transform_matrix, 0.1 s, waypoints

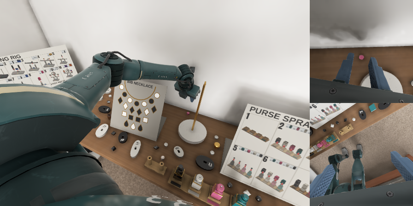R 373 -242 413, 0 0 -100, 0 -100 0, 110. L 650 321 123, 45 2 -89, 3 -100 -1, 30. Base. Head 42 42. Camera 91 56 621, 55 50 -67, 67 -74 0
right matrix: 1.000 0.000 0.000 0.373 0.000 -1.000 0.000 -0.242 0.000 0.000 -1.000 0.413; gripper: 0.110
left matrix: 0.893 0.026 0.450 0.650 0.019 -1.000 0.019 0.321 0.450 -0.009 -0.893 0.123; gripper: 0.030
base: 0.000 0.000 0.000
head: 0.733 0.733

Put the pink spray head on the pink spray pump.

right matrix: 1.000 0.000 0.000 0.373 0.000 -1.000 0.000 -0.242 0.000 0.000 -1.000 0.412
left matrix: 0.907 0.000 0.422 0.650 -0.002 -1.000 0.004 0.310 0.422 -0.005 -0.907 0.078
head: 0.716 0.733
